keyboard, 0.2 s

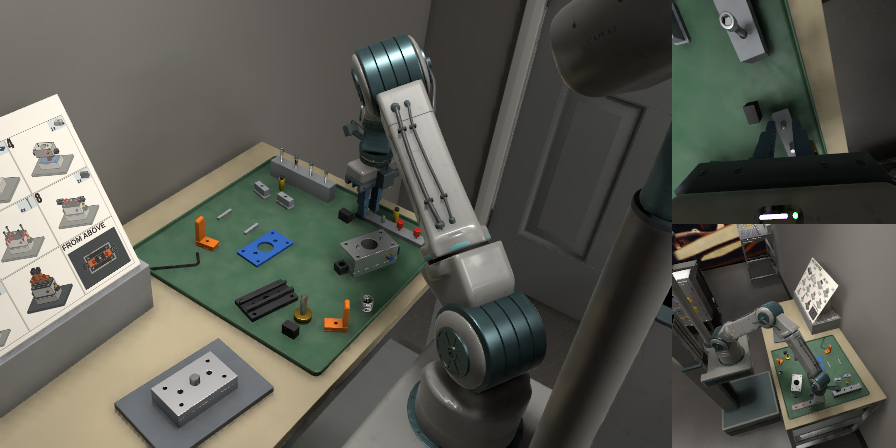R 140 890 1194, 0 100 0, 76 0 65, 22. Base. Camera 922, 5 62 79, 100 -8 0

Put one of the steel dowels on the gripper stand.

> f1
